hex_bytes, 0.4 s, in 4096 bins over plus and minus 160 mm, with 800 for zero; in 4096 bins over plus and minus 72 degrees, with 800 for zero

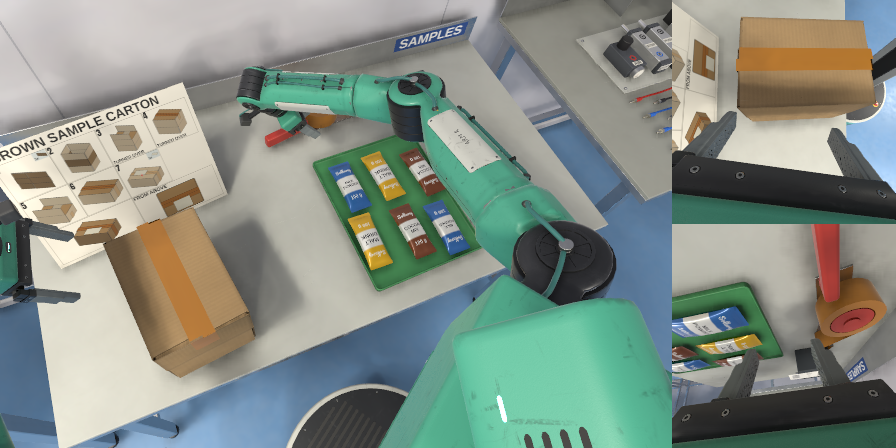R 1 923 769, 57 79 24, -39 0 92, 62. L -405 768 304, 54 82 19, 33 0 -94, 108. Base. Camera 1051, 7 88 46, 100 -7 0

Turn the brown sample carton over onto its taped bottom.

7FF8008008008008006FE8018037F880080080004986B94D7C7
